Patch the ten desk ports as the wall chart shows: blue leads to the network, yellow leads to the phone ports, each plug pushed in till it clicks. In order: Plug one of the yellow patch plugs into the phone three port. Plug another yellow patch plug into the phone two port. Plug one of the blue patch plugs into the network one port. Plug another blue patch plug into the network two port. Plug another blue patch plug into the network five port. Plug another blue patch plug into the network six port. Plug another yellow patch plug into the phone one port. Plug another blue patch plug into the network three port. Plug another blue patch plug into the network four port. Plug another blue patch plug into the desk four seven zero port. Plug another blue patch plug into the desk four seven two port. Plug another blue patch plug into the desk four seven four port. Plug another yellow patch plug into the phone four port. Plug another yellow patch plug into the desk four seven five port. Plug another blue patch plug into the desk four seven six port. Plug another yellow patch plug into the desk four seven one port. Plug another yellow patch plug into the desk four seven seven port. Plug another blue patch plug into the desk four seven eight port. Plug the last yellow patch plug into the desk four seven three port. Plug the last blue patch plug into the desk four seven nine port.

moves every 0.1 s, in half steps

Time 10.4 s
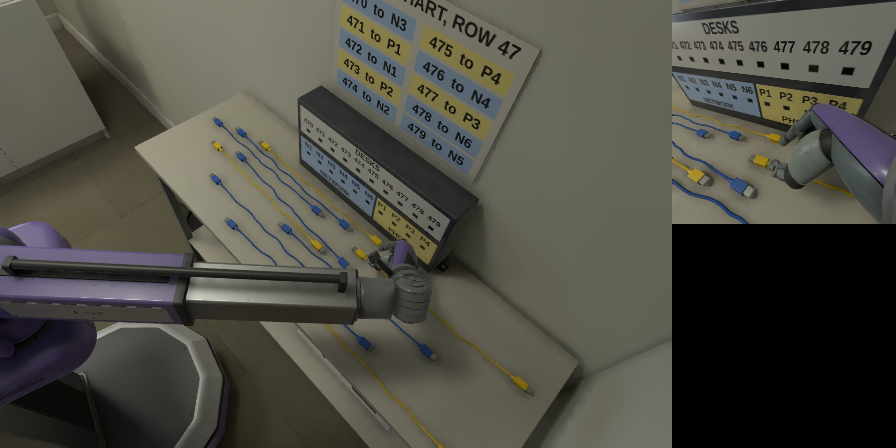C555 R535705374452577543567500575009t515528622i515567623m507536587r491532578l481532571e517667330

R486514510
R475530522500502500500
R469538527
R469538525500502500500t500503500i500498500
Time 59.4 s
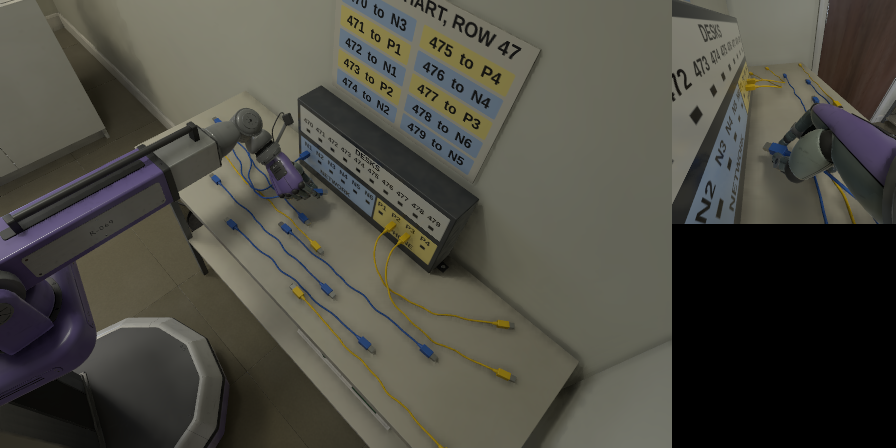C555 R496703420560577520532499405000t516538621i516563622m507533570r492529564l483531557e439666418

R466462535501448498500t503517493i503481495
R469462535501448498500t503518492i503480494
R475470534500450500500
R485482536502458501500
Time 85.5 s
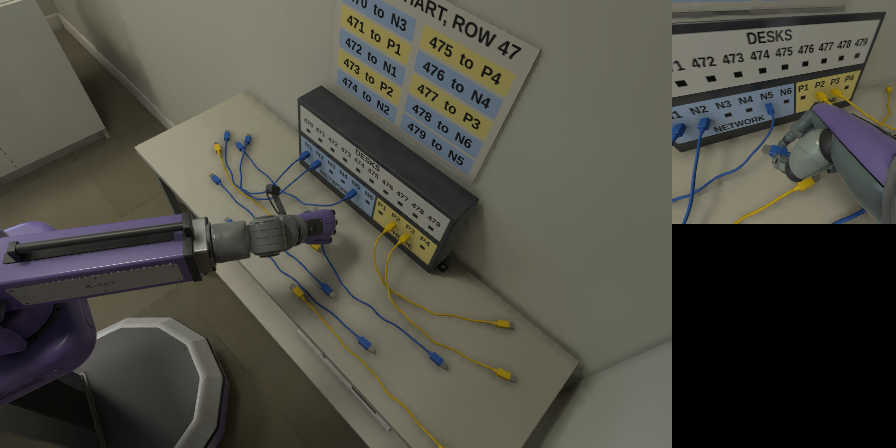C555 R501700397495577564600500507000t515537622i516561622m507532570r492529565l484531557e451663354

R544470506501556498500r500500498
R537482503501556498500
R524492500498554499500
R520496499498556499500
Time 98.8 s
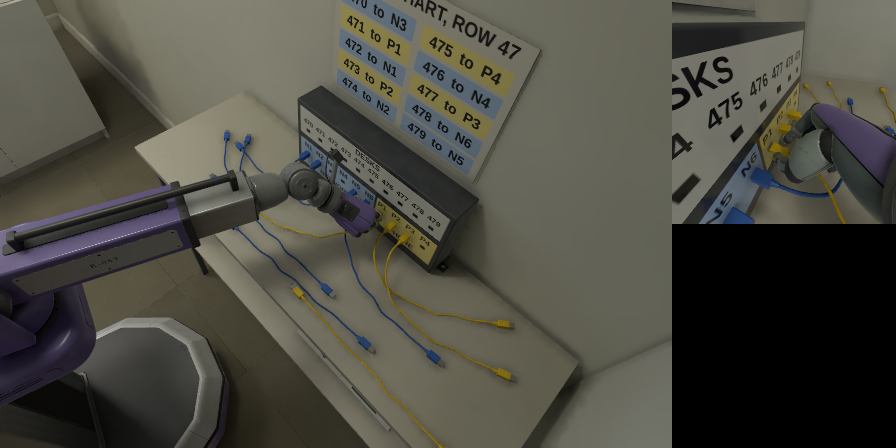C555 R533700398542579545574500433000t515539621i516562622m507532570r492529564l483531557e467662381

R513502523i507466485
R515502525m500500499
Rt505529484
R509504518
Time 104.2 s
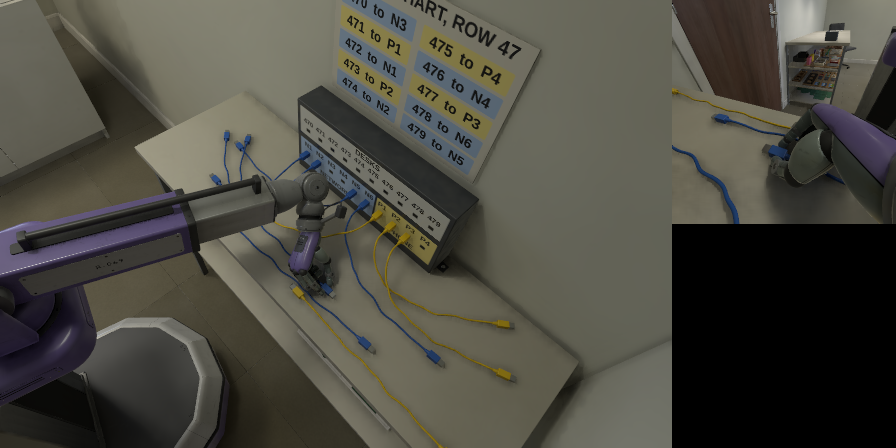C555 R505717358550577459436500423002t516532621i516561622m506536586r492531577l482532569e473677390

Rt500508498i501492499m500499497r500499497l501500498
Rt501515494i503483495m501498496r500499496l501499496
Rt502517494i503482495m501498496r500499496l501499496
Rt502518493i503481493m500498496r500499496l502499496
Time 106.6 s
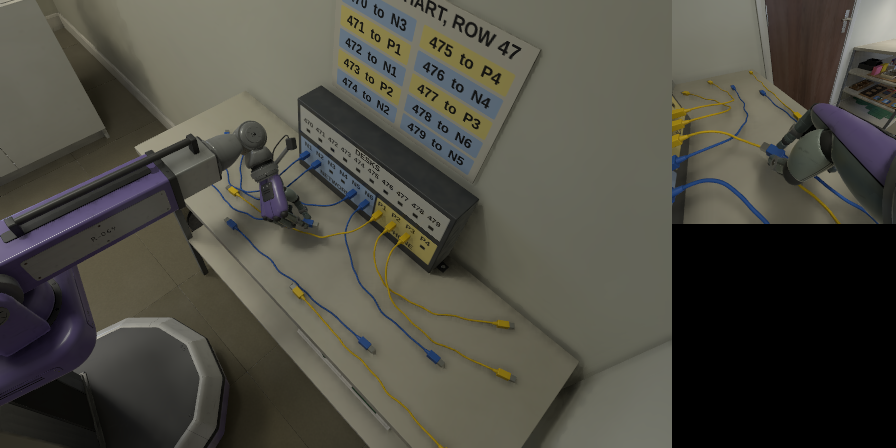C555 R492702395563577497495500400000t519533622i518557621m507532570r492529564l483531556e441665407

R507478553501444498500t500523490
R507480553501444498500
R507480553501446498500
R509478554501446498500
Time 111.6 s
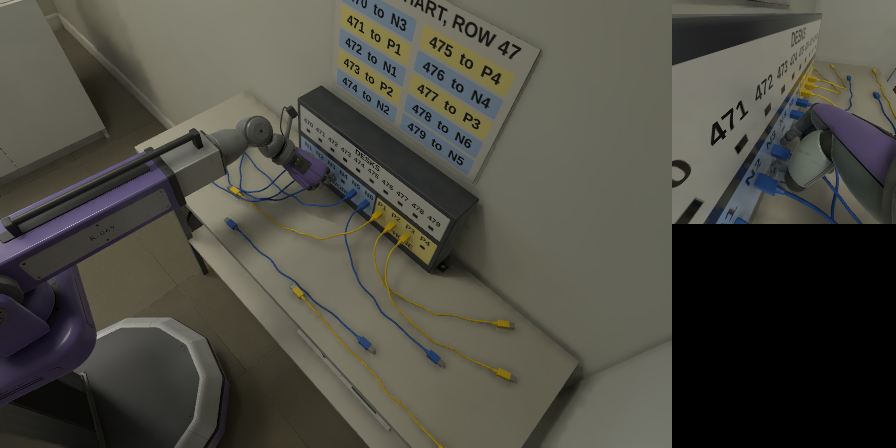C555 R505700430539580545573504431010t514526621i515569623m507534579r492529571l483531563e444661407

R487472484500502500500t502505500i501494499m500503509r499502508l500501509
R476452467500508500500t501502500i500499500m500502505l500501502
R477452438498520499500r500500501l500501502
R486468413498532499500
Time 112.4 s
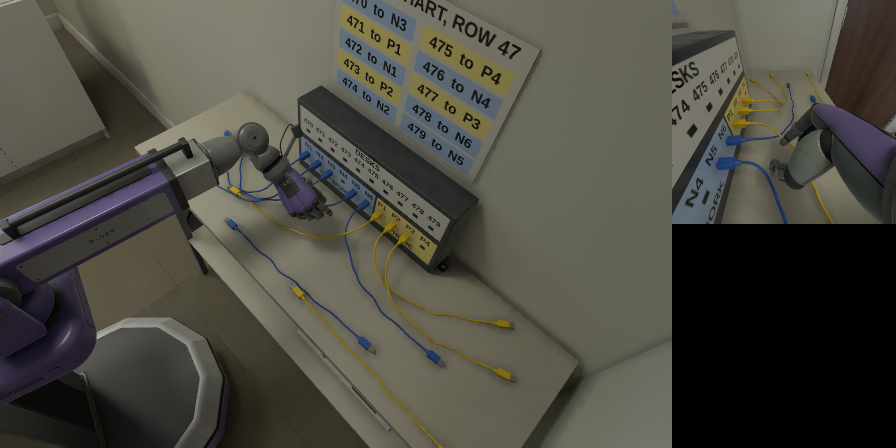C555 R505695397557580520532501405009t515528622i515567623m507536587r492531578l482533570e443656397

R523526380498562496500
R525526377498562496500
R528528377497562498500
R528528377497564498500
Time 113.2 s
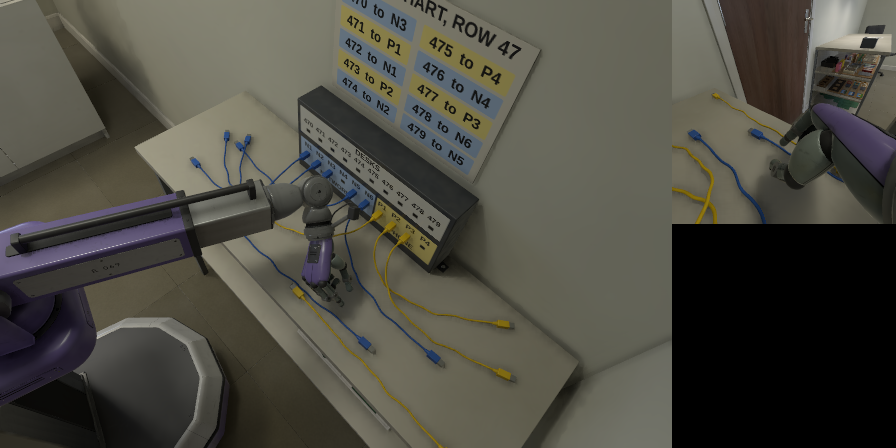C555 R516706345555577467449500414009t515528622i515567623m507536587r492531578l482533570e474667379

R524518408498546499500
R516514434498534499500
R507506464498520499500
hold
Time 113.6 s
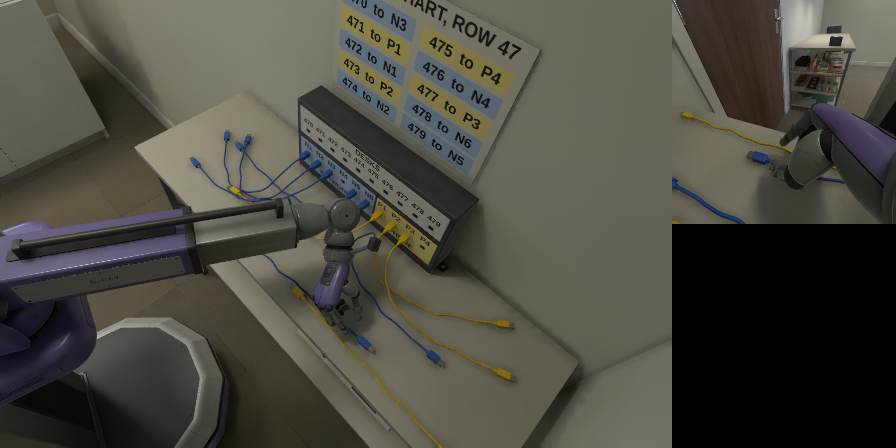C555 R519708333547577456432500427009t515528622i515567623m507536587r492531578l482533570e487670370

hold
hold
hold
R512510486
R524520475502500501500
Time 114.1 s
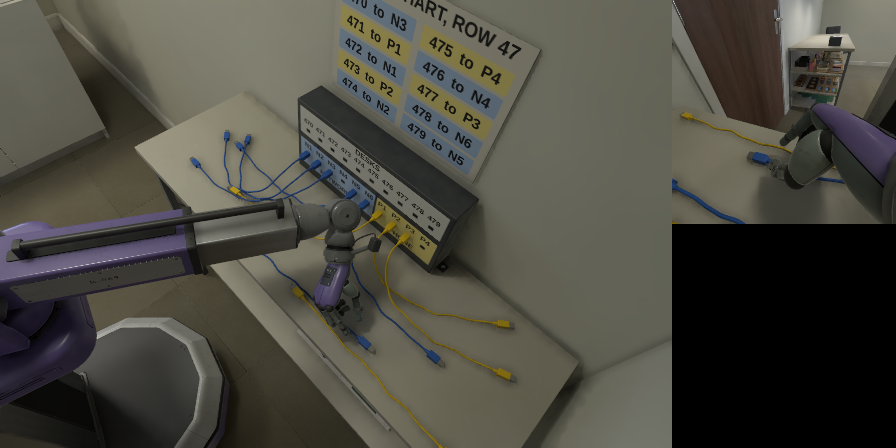C555 R520709332547576456432500427009t515528622i515567623m507536587r492531578l482533570e489671369

R529526471
R526526476t500501501i500497500
R517526482t500501500
R510524490t500508498i501491498m500499498r500500498l501499499
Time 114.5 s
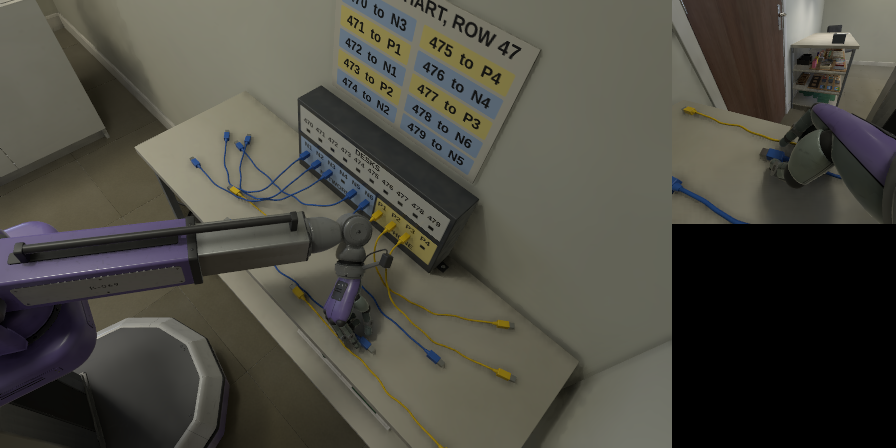C555 R525715328546577456432500427007t515529622i515565623m507536587r492531578l482533570e494675365

R503514495t500502500i500499500m499500500r500500499l501500500
Rl500500501
Ri499505501
Rt501508498i501494499m500499499r500500498l500500499
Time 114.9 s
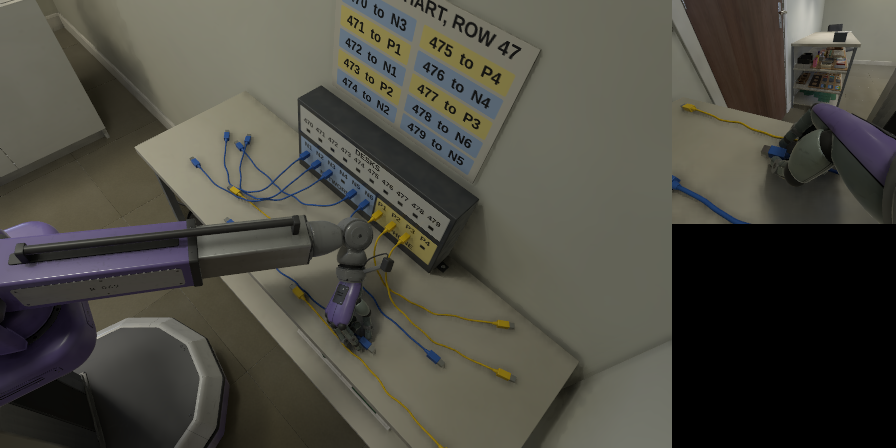C555 R526717327547577457432500427004t516532622i515565623m506536586r492531578l482532570e495677365

Rt501517494i502484496m501498496r500499496l501499496
Rt502522492i504479494m501498496r500499496l502499496
Rt501513496i502487497m501498496r500499496l502500496
Rt501514495i502487496m500498496r500499496l502500496
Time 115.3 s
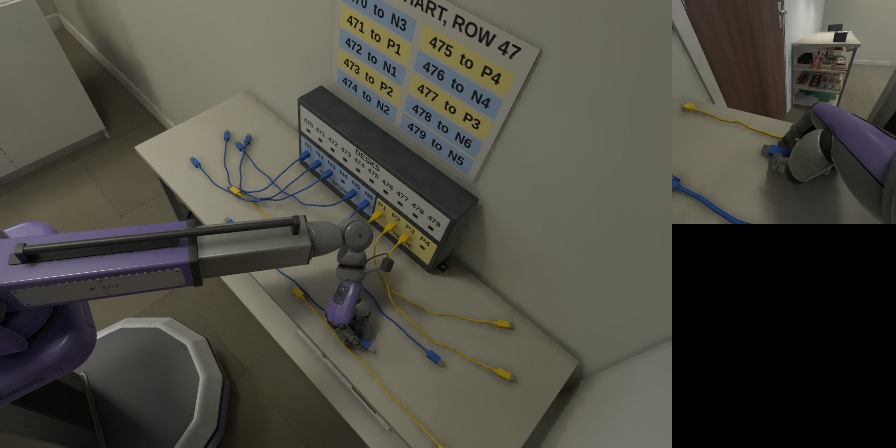C555 R526717327547577457432500427000t516537621i517561622m507534582r492530574l483531566e495677365

Ri501485496m500499496r500499496l501500496
Rm500499496r500499496l501499496
Rt502515495m500499496r500499496l501499496
Rt502515494i502485496m500499496r500499496l500500496
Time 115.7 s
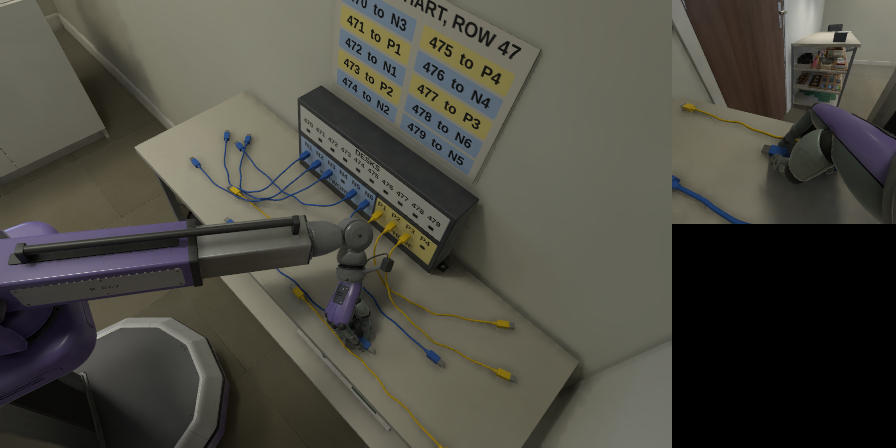C555 R526717327547577457432500427000t515536621i516560622m507532577r492529570l484531561e495677365

R495486504t502516493m500499496r500499496
R485460514t502517493m500500496r500500496l500500498
R466454532t502518493i502485496r500500496
R442472553i503484495m500500497
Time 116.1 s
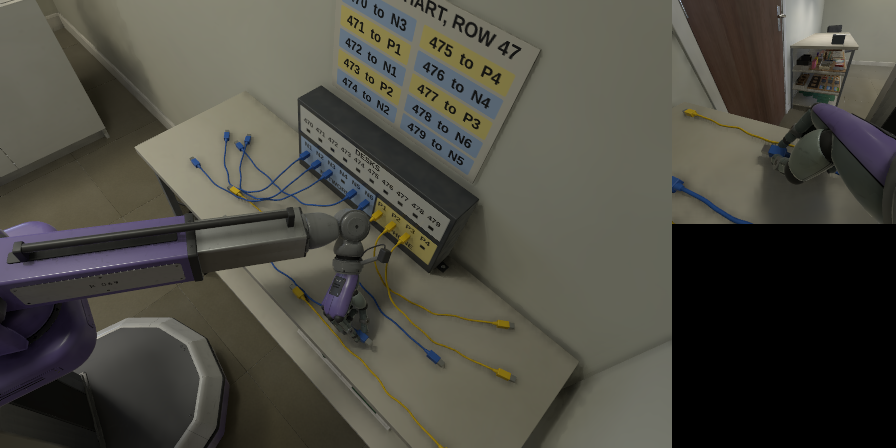C555 R524712329547577457432500427000t515536621i516560622m507532573r492528566l483531557e491672368

R426494566t503520491i503482494m500500497
R420500571
R422500573i503481494m500501499
R424498577500498500500t503519492
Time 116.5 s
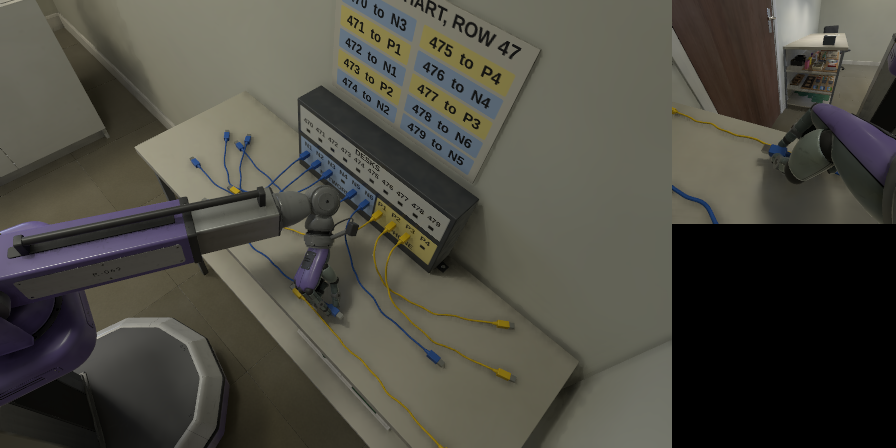C555 R506710345547577456432500426000t516537621i516561622m507532570r492528565l483531557e476671379

R437492583500486500500
R455484588502468501500
R476480585502456501500
R493480575502448501500
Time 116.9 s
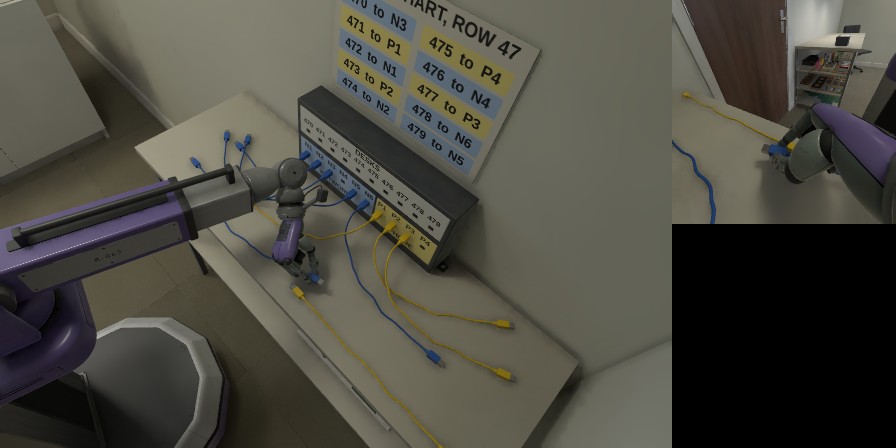C555 R497707363555577467448500415000t516537621i517561622m507533570r492528565l483531557e460669392

R503482567500446500500
R507480565500446500500
R508480566500446500500
R511480566500444500500
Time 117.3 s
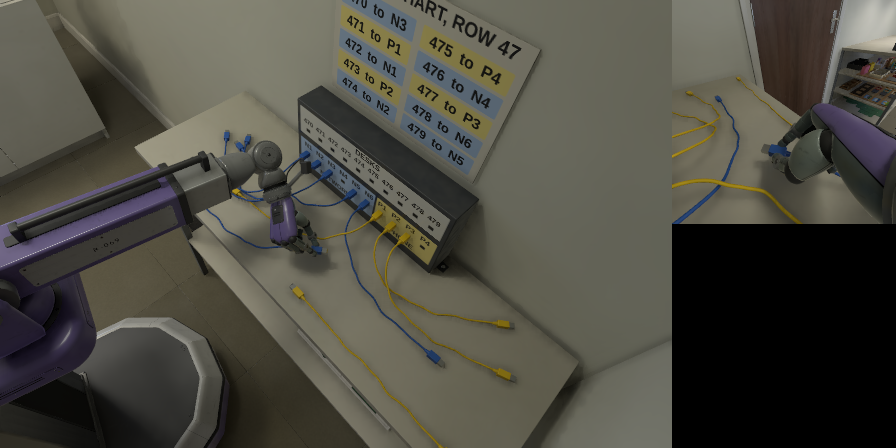C555 R498704376562577486479499402000t516537621i517561622m507533570r492528565l483531557e448666396

R513480567503444499500
R512478564503446499500
R511476566501444498500
R510476567501444498500
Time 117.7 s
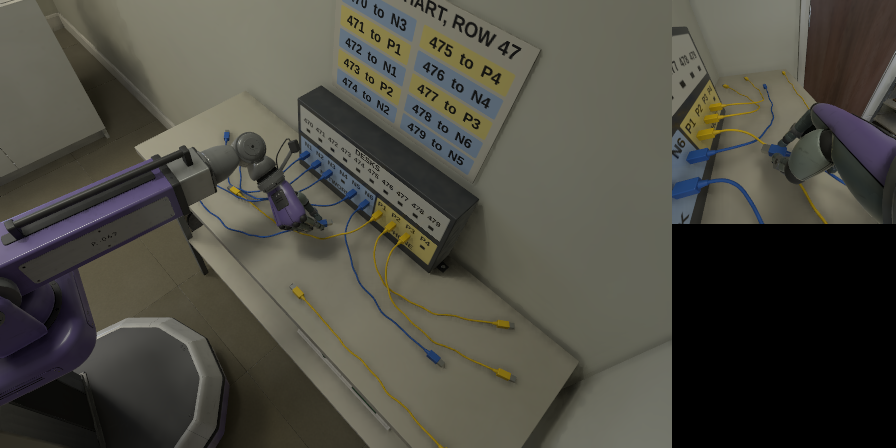C555 R500699393562577514523500403000t516537621i517561622m507533570r492528565l483531557e440662397

R512476568501444498500
R514480565501444498500
R518488563500448500500
R522498563502454501500
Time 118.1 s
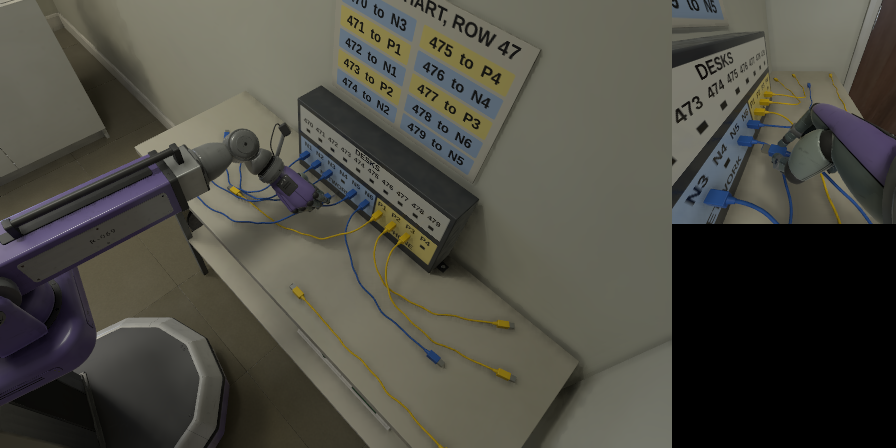C555 R503696409552577536558499419000t516537621i517561622m507533570r492528565l483531557e439659395

R526510554503466499500
R525522534
R519524518
hold
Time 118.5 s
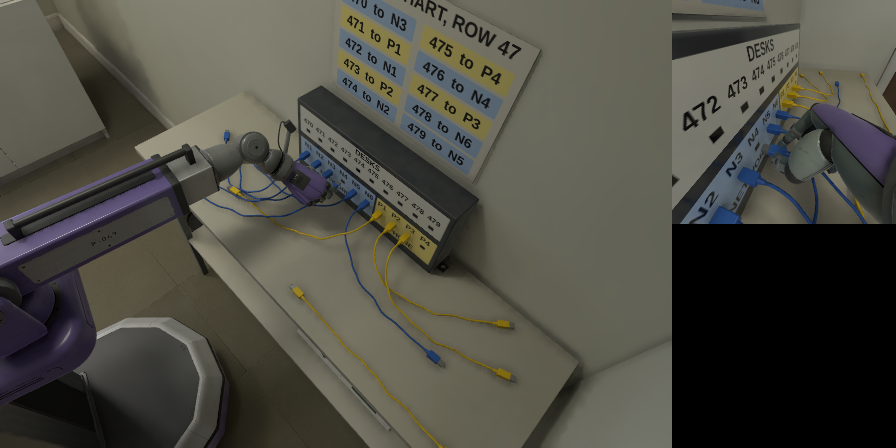C555 R507699418546577544570500428000t516537621i517561622m507533570r492528565l483531557e443662398

hold
Rt504518492
hold
R503498499499500502500
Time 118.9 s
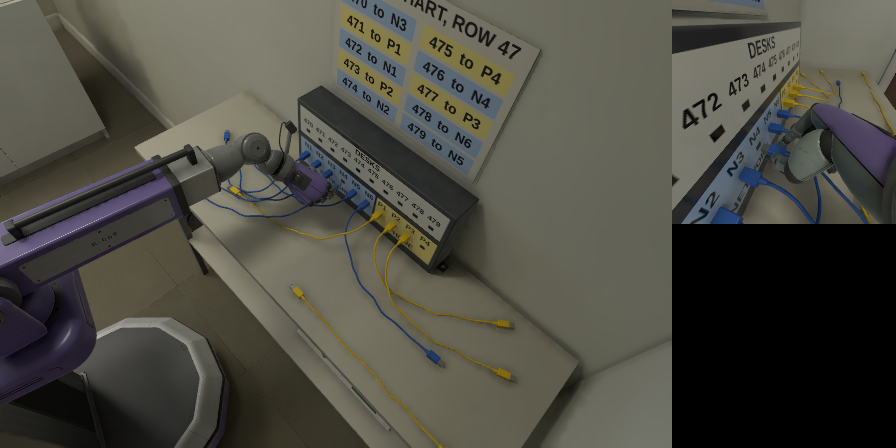C555 R507700418546577545570500428000t517537621i517561622m507533570r492528565l483531557e443663398

R506496502494502505500
R509496504494502505500
R508498506495502504500
R508498506
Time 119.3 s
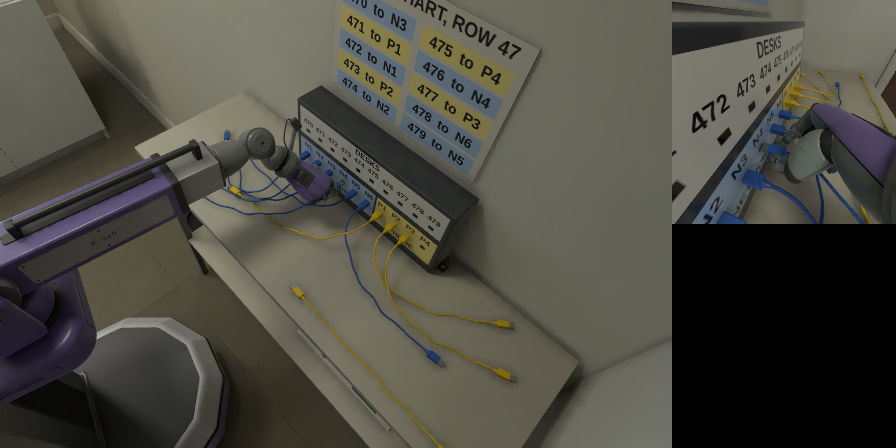C555 R509700419544580541569499428000t517537621i517561622m507533570r492528565l483531557e446661400

R507498507
R508498506
R505500503
hold
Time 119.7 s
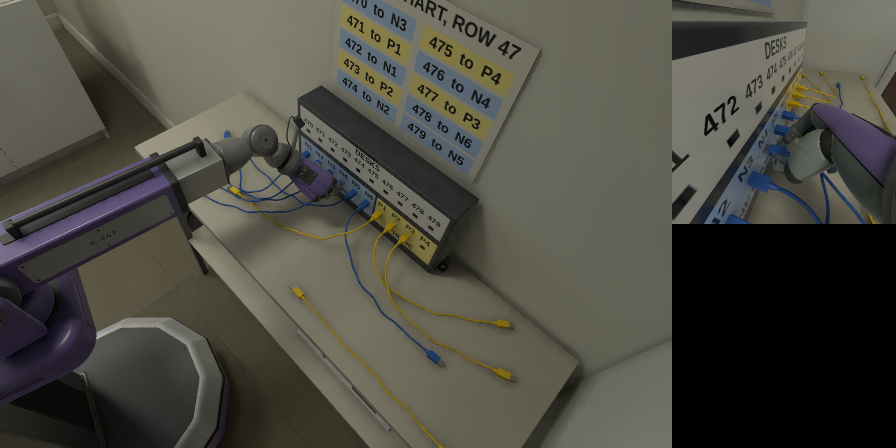C555 R510700420544580541569499427000t517537621i517561622m507533570r492528565l483531557e447661402

hold
hold
R500500507t504527486i504472488
R502500516t505530484i505469486
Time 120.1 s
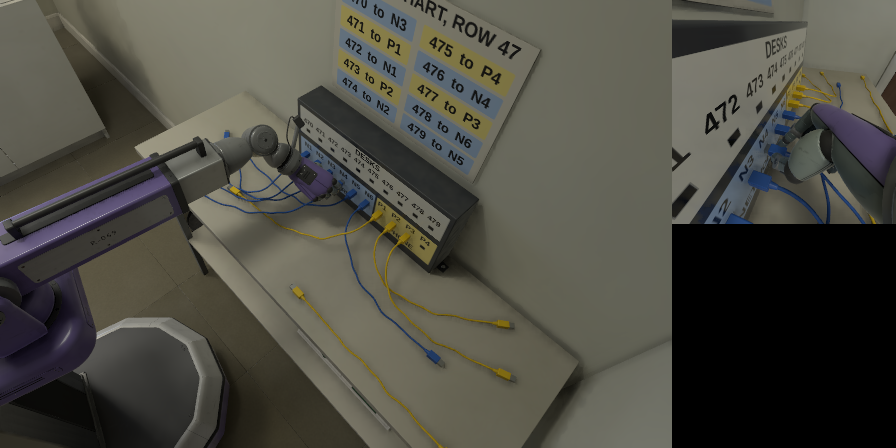C555 R510700421544580541569499427000t517537621i517561622m507533570r492528565l483531557e447661402

R505500518t505531483i506467485
R511502520t505530484
R514502522
R518502524
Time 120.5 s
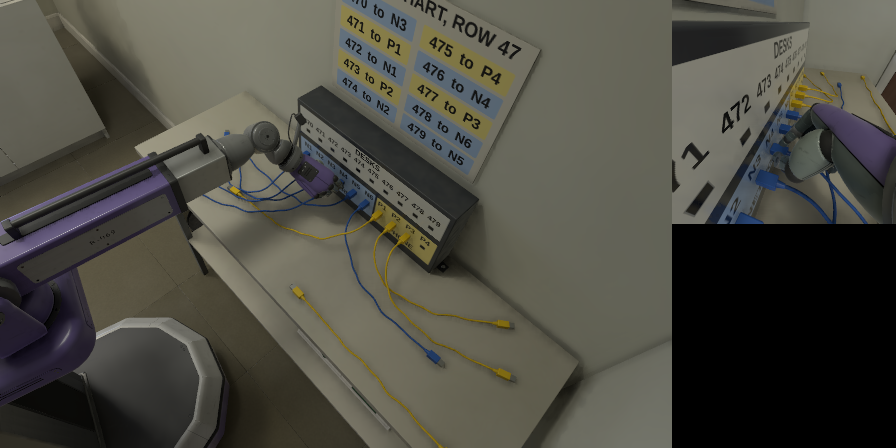C555 R511700423544580540568499427000t516540620i516563622m507533570r492528565l483531557e449661405

Rt504529484
R510504517
hold
hold
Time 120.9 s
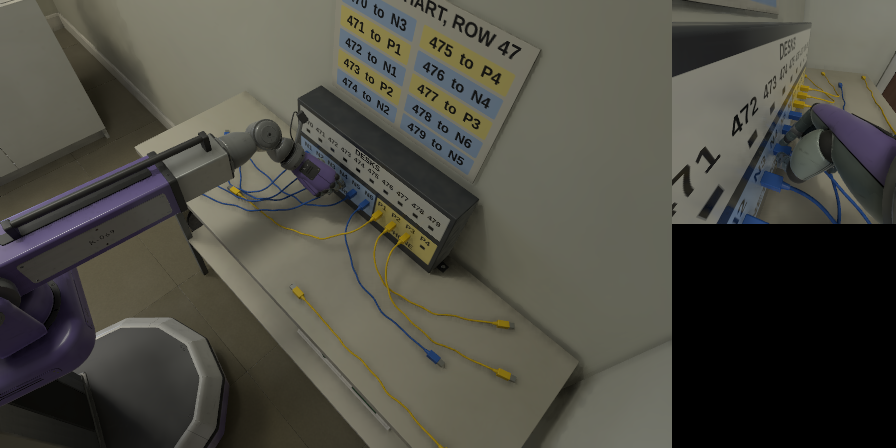C555 R512699424544580540568499427000t511541619i515565623m507533570r492528565l483531557e449661406

R504504505t508525487i507465486
R499502497t506518492i505474492
R499502497t501507497i501491498r500500499
R503500499t498500500i497500500r499500500
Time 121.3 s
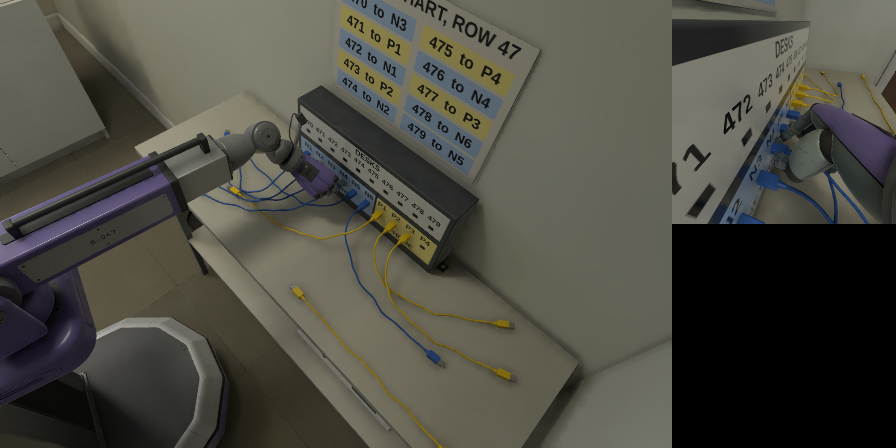C555 R511700422544580540568500427000t515540620i524564623m507533570r492528565l483531557e448661405

Rt496500499i492502500r499500500
Rr500500499
Rt500499500i499500500r501500500
Rt500498500i498502500
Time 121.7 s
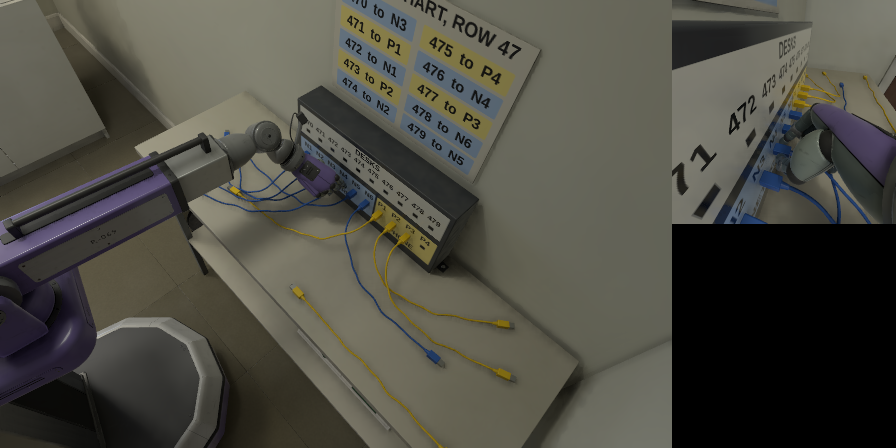C555 R512700423544580541569499427000t511539620i516567623m507533570r493528565l483530557e449661405

Rt501491501i498505500m500500504r500500503l500500503
Rt503487501i499505500m500501506r499500505l500500508
Rt503490502i500503500m500502511r499502508l499500506
Ri501500500m500501505r499502506l499502509
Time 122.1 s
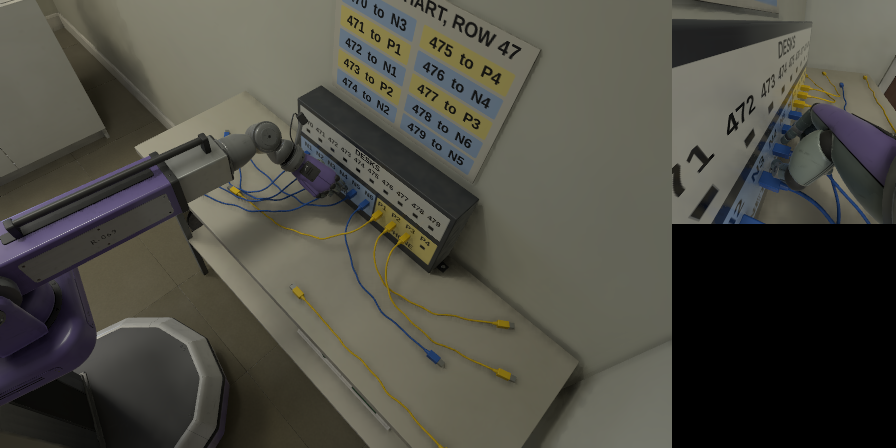C555 R512700423544580541569499427009t513529621i515572623m507534577r492529571l483530562e449661405

Rt501498501i500498500m500500507r500501503
Rt502498501i500497500m499501506r500501503l500502506
R502498497t502497501r500501503
R502494489t501499501i500497500m499502504r499501503
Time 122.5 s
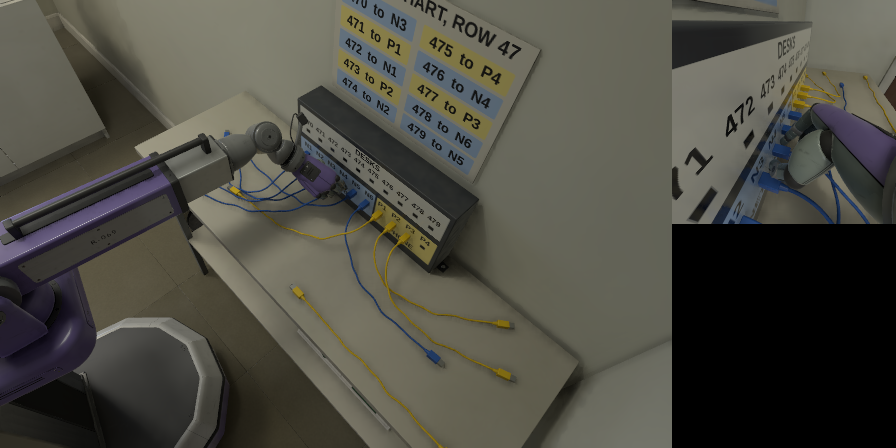C555 R512700423544580541569499427010t516527622i515569623m506535585r492531577l482532569e449661404

R490474479504500498500
R476452472505498496500t499502500
R470446470506496495500
R474454475
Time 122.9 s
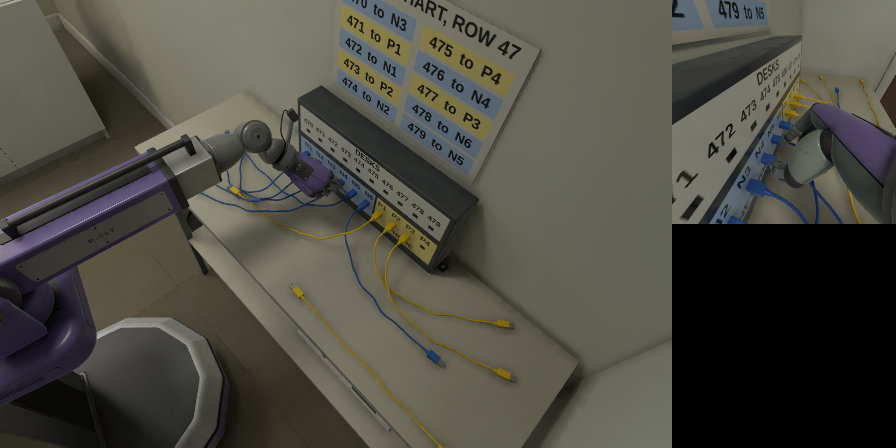C555 R508691418545577544570500429009t515528622i515567623m506536587r491531578l482532570e444656398

R484474484502498497500
R495490494501500498500
hold
hold
